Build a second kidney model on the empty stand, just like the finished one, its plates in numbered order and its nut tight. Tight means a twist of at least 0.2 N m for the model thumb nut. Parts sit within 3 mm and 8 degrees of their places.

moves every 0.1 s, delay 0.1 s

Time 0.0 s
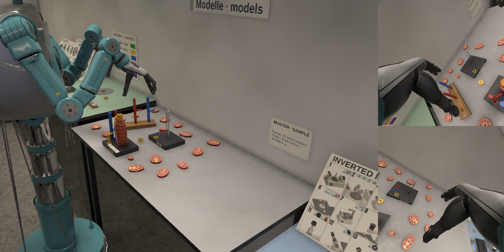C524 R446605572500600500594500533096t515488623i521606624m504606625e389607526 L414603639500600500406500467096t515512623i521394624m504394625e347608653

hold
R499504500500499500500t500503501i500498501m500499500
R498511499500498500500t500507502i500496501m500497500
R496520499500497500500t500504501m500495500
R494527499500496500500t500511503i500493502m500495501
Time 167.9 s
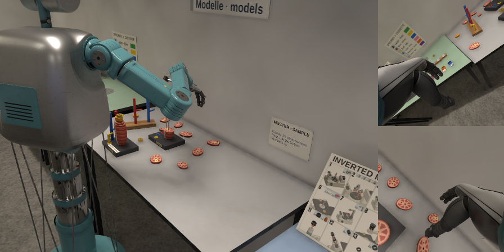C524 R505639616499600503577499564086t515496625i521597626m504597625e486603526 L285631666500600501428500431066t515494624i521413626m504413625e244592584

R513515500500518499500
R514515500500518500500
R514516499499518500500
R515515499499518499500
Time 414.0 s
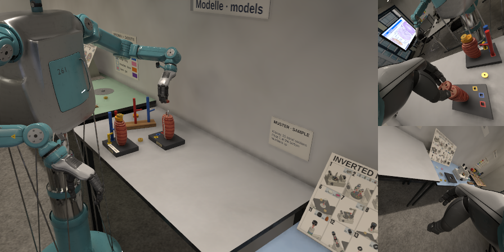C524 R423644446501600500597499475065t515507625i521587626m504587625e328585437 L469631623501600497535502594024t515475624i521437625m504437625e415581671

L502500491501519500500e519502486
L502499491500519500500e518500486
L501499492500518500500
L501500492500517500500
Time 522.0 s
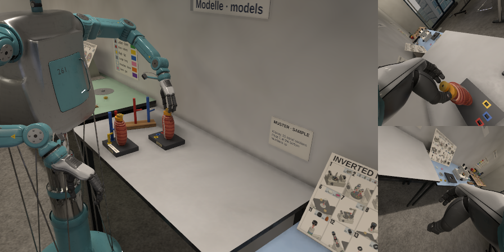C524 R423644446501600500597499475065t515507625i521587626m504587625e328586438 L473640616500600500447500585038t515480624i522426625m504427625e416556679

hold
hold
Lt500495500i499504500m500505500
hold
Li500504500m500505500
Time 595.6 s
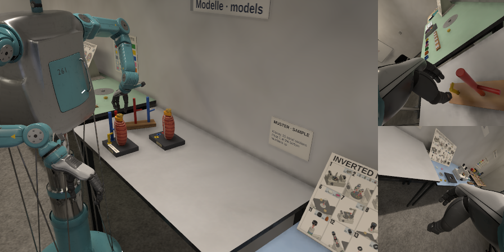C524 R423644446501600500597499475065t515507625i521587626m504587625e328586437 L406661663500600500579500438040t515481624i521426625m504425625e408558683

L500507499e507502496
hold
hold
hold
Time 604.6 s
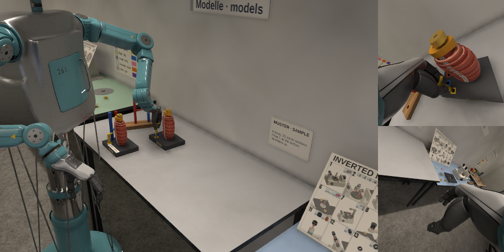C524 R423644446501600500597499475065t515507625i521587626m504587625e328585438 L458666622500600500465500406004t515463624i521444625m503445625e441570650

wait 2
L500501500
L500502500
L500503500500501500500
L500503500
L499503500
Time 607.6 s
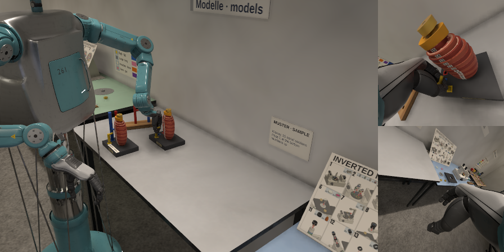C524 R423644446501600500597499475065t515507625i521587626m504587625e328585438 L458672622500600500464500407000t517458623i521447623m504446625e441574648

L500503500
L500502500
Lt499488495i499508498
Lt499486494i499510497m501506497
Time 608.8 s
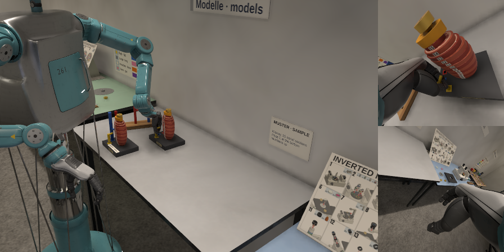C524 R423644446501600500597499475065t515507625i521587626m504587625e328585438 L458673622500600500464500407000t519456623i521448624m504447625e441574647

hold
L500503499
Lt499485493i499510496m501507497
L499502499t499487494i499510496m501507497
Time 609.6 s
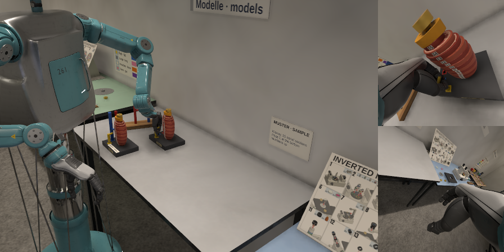C524 R423644446501600500597499475065t515507625i521587626m504587625e328586438 L458673622500600500464500407000t519456623i521448624m504445626e441574647

L500497499t497494497
L500496499t497493497i500504498m500506497
L500495499
hold
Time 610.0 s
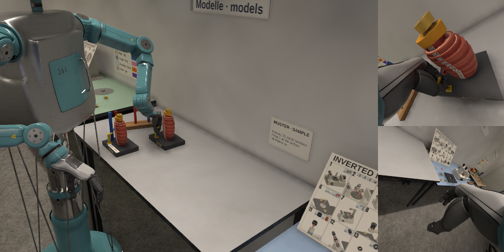C524 R423644446501600500597499475065t515507625i521587626m504587625e328585438 L458673622500600500464500407000t519457623i521448624m504445626e441574648

hold
hold
Lt497495499i499502500m501505498
L500500500t497497499i499501500
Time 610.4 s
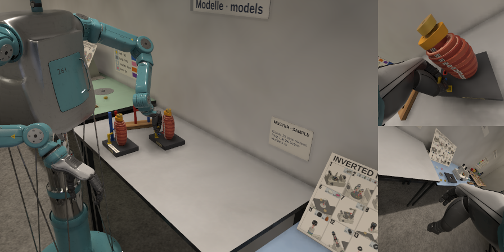C524 R423644446501600500597499475065t515507625i521587626m504587625e328585438 L458672622500600500464500407000t519457623i521448624m504445626e441574648

Lt497500500i500499500m500503498
L500501500t497504500i500496500m500499498
Lt497507501i500494501m500497499
Lt497507501m500497499
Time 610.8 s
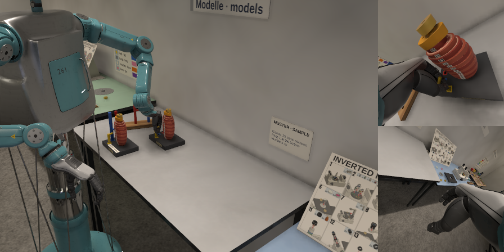C524 R423644446501600500597499475065t515507625i521587626m504587625e328585438 L458672622500600500464500407002t517460624i521444625m504443625e441574648

Lt497506501m500498500
Lt498505501i500497501m500497500
L500501500t499505500i500495500m500495500
Lm500496500
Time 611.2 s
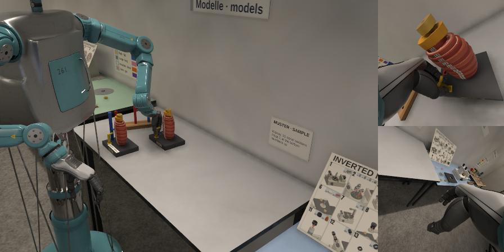C524 R423644446501600500597499475065t515507625i521587626m504587625e328585438 L458672622500600500464500407013t515467625i521440626m504439625e441574648

L500501500
hold
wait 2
Lt501506500i500494500m500494500
L500499500t501507500i500492500m500493500
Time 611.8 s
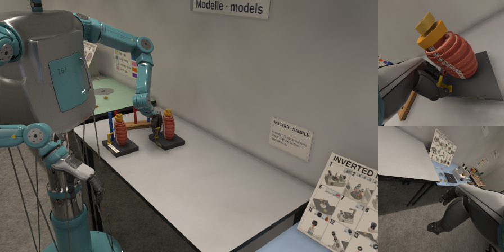C524 R423644446501600500597499475065t515507625i521587626m504587625e328585438 L458673622500600500464500407017t515469624i521437625m504437625e441574648

Li500494500m500494500
Lt500503500
hold
hold
L499498500t500503500i500498500m500498500
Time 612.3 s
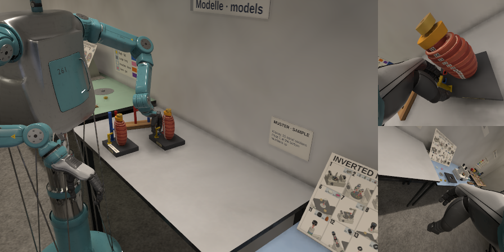C524 R423644446501600500597499475065t515507625i521587626m504587625e328585438 L458672622500600500464500407031t515476624i521430625m504430625e441574648

L499496500
L500492500t500503500i500497500m500497500
L500486501
L500480501t500502500i500498500m500498500
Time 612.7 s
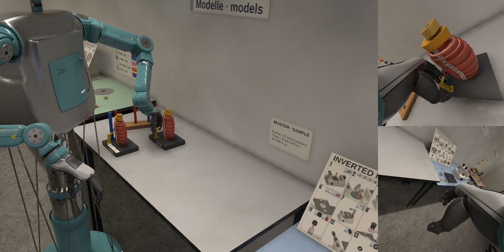C524 R423644446501600500597499475065t515507625i521587626m504587625e328585438 L457669622500600500464500407037t515479624i521427625m504427625e441572649

L499475501
L499479501
L500489500
hold
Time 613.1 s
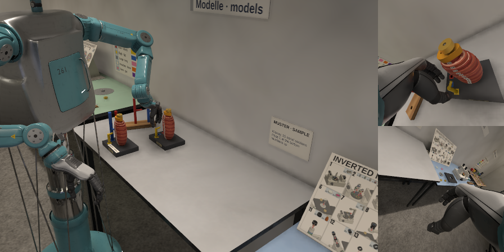C524 R423644446501600500597499475065t515507625i521587626m504587625e328585438 L457661622500600500464500407039t515480624i521426625m504426625e440567653

hold
hold
L499495503500497500500
L497489506500494500500
L496482508500490500500
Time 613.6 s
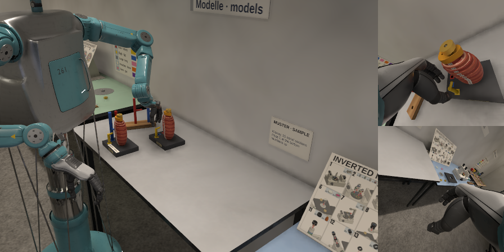C524 R423644446501600500597499475065t515507625i521587626m504587625e328585438 L457659623500600500467500406039t515480624i521426625m504426625e440566654

L495478511500487500500
L494475513500485500500
L493473515500483501500
L493475515500482501500
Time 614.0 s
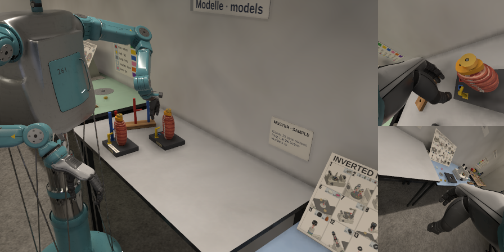C524 R423644446501600500597499475065t515507625i521587626m504587625e328585438 L455651627501600500483500401039t515480624i521426625m504426625e438562659

L494479514501482500500
L495486513501482500500e495491509
L496491513500482500500
L497494513500482500500
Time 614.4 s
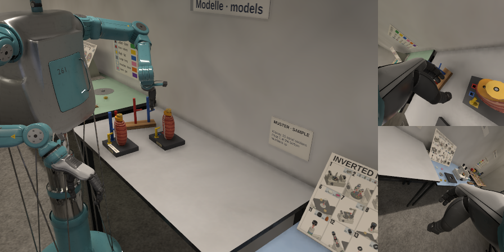C524 R423644446501600500597499475065t515507625i521587626m504587625e328586437 L452642634500600500513500401039t515480624i521426625m504426625e434557666

L497496513500482500500
L496497513500482501500
L497497512500482501500
L497496512500482500500
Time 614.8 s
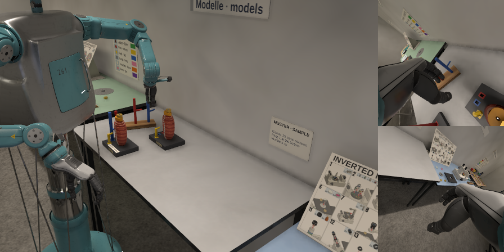C524 R423644446501600500597499475065t515507625i521587626m504587625e328586437 L451640639500600500539500408039t515480624i521426625m504426625e431556669

L497496512500482500500
L496496513500482500500
L496497513500482500500
L497497514500482500500
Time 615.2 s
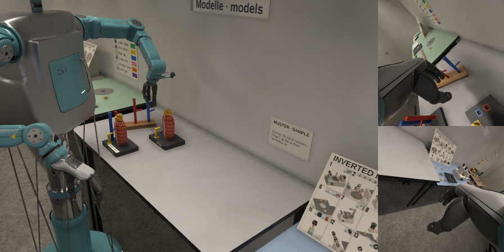C524 R423644446501600500597499475065t515507625i521587626m504587625e328586437 L449638644500600500559500419039t515480624i521426625m504426625e428555671

L497497514500482500500
L498496514500482500500
L498496513500482500500
L497497513500483500500
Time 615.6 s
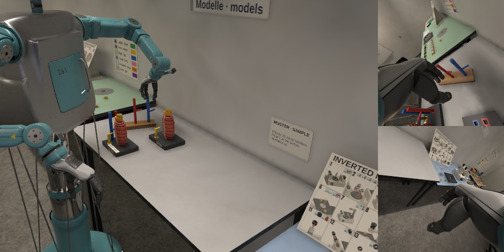C524 R423644446501600500597499475065t515507625i521587626m504587625e328586437 L448637650500600500581499441039t515480624i521426625m504426625e423554676

L497497513500482500500
L497496512500482500500
L497496513500482501500
L496497513500482501500
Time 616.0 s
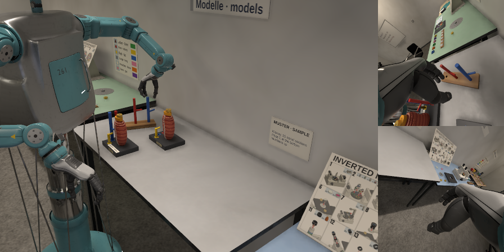C524 R423644446501600500597499475065t515507625i521587626m504587625e328586437 L447635656501600500593499464039t515480624i521426625m504426625e419553678

L496498513500482500500
L496498513500482500500
L496499514500482500500
L496500514500483500500
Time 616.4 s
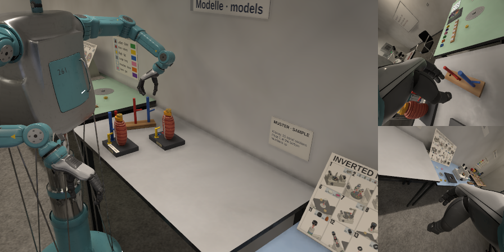C524 R423644446501600500597499475065t515507625i521587626m504587625e328586437 L445634661500600500600500490039t515480624i521426625m504426625e414552681

L496501515500483500500
L496501515500482500500
L496501514500482500500
L496500513500483500500
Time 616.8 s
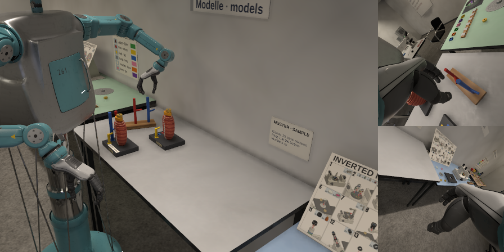C524 R423644446501600500597499475065t515507625i521587626m504587625e328586437 L444634667500600500599500517039t515480624i521426625m504426625e410551683

L496501512500485500500
L497502511500487500500
L497503510500489500500
L498506507500491500500
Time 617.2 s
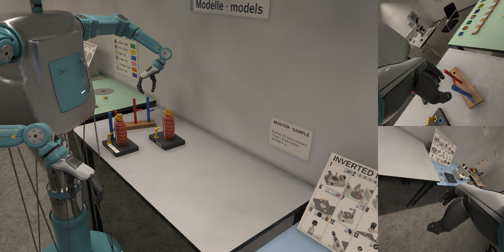C524 R423644446501600500597499475065t515507625i521587626m504587625e328586437 L442635673500600500593500537039t515480624i521426625m504426625e408551684

L499508504501494500500
L500508502
L501507500
L500504500
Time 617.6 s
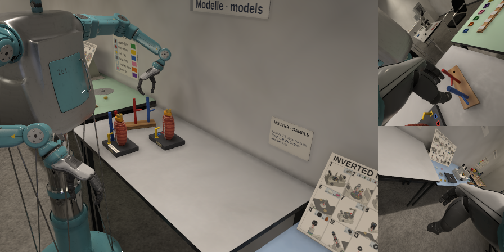C524 R423644446501600500597499475065t515507625i521587626m504587625e328586437 L442638674500600500590500544039t515480624i521426625m504426625e409552684

hold
hold
hold
L500502500
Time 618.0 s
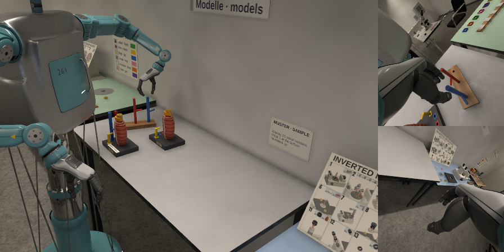C524 R423644446501600500597499475065t515507625i521587626m504587625e328586437 L442639674500600500590500544039t515480624i521426625m504426625e409552684

L500504500t500499500
L500507500i500501500m500501500
L500509500t500498500i500502500m500502500
L500511500t500497500m500501500
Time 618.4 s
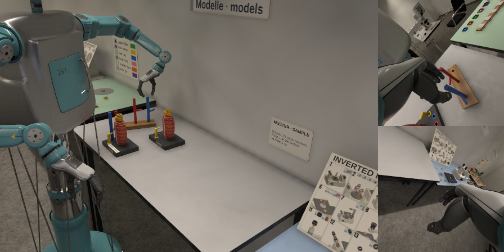C524 R423644446501600500597499475065t515507625i521587626m504587625e328586437 L442641674500600500590500544038t515479624i521427625m504427625e410552683

L500512500t500498500m500502500
L500512500i500501500
L500511500t500495499i500504499m500503499e507501496
L500508500t500501500i500501500m501500500
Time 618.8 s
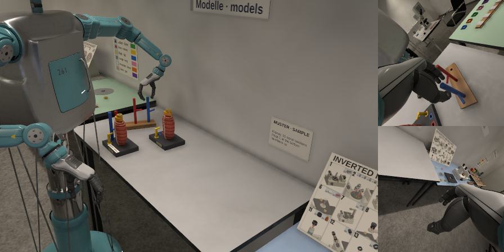C524 R423644446501600500597499475065t515507625i521587626m504587625e328585438 L442646674500600500590500544033t515477624i521429625m504429625e412554682

L500506500t500497500i500502500m500501500
L500505499t500500501i500500501m500501501
Lt500499500m500501500
Lt500495499i500504499m500503499
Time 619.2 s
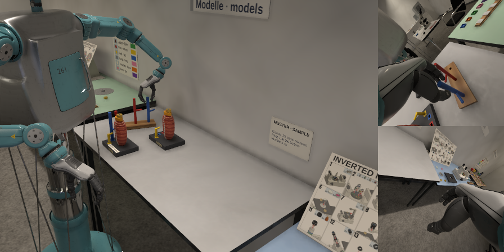C524 R423644446501600500597499475065t515507625i521587626m504587625e328585438 L442648674500600500590500544030t515475624i521430626m504430626e414555681

Lt500498500i500502500m500501500
Lt500495499i500503499m500502499
Lt500498500i500503500m500504500
Lt500497500i500504500
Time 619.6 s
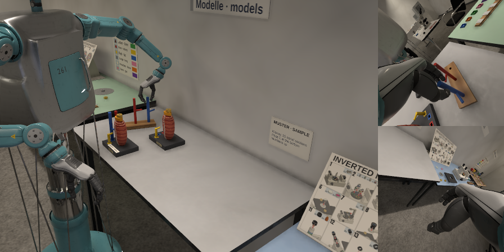C524 R423644446501600500597499475065t515507625i521587626m504587625e328585438 L442648674500600500590500544024t515471624i521433625m504432625e414555681

Lm500504501
Lt500498501i500504501m500504501
Lt500498500i500504500m500505500
Lt500497500i500505500m500506500
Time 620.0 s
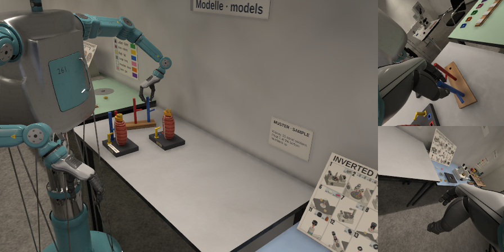C524 R423644446501600500597499475065t515507625i521587626m504587625e328585438 L442648674500600500590500544015t516469624i521438626m504438626e414554681

Lt499496500i500506500m500506500
Li500505500m500505500
Lt499500500i500502500m500501500
Lt501495499i500503499m500501499
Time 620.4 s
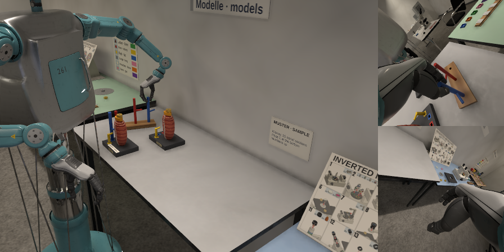C524 R423644446501600500597499475065t515507625i521587626m504587625e328585438 L442648674500600500590500544010t515468625i521443626m504443626e414554681

Lt501491497i500505498m500502498
Lt501489496i500506497m500503498
hold
Lt501493498i499505498m500504499
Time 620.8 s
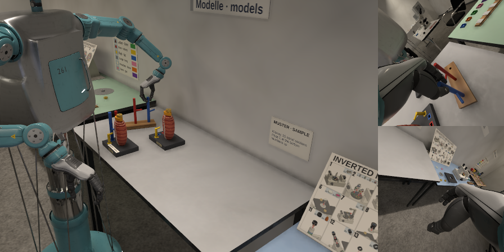C524 R423644446501600500597499475065t515507625i521587626m504587625e328585438 L442648674500600500590500544008t515466624i522443625m504443625e414555681

L500498500
L500497500
L500495500
L500494500
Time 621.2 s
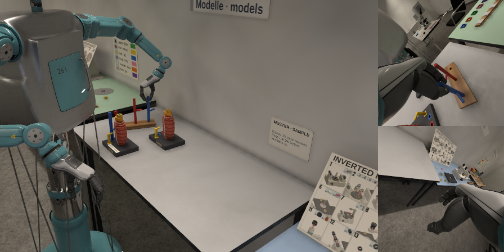C524 R423644446501600500597499475065t515507625i521587626m504587625e328585438 L442647674500600500590500544008t516467624i521443625m504443625e413554682

L500492500
L500490500
L500489501
L499490501
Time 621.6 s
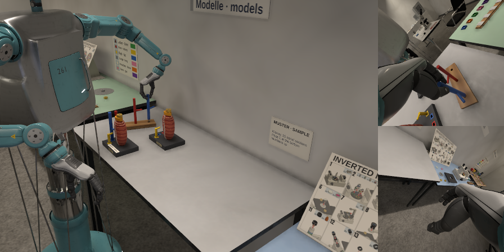C524 R423644446501600500597499475065t515507625i521587626m504587625e328585438 L442643674500600501590500544008t516467624i521443625m504443625e411552683

L499491500
L500492500
L500493500
L500494500499500500500
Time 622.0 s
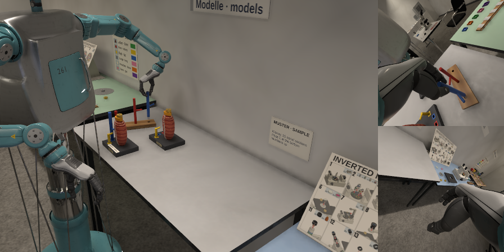C524 R423644446501600500597499475065t515507625i521587626m504587625e328585438 L441640674500600500590500544008t516467624i521443625m504443625e409551684

hold
L500498500
Lt499492498i500505499
hold
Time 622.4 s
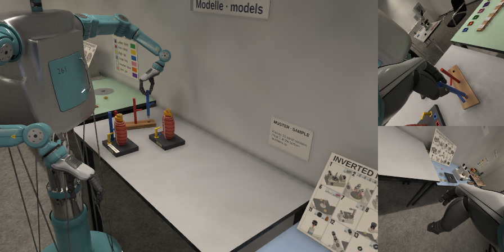C524 R423644446501600500597499475065t515507625i521587626m504587625e328585438 L441639674500600500590500544008t516467624i521443625m504443625e409551684

hold
hold
L501500498500502500500
L502500495500505500500t500491498
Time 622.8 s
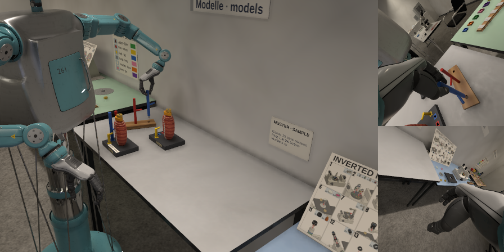C524 R423644446501600500597499475065t515507625i521587626m504587625e328585438 L441639674500600500590500543008t515467624i521443626m504443626e409551684

L503500492500508500500
L503500490500509500500i499506498
L504500489500511500500m501504498
L504500487500513500500
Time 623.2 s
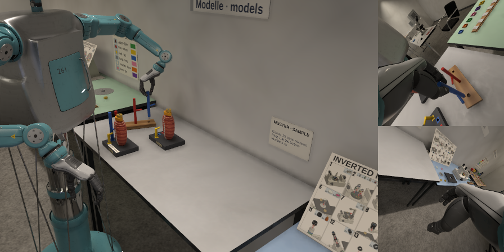C524 R423644446501600500597499475065t515507625i521587626m504587625e328585438 L443639670500600500595500530008t515466624i521443626m504443626e411552683

L505500487500513500500t501490497
L505500487500513500500
L505500487500514500500
L505500487499514500500
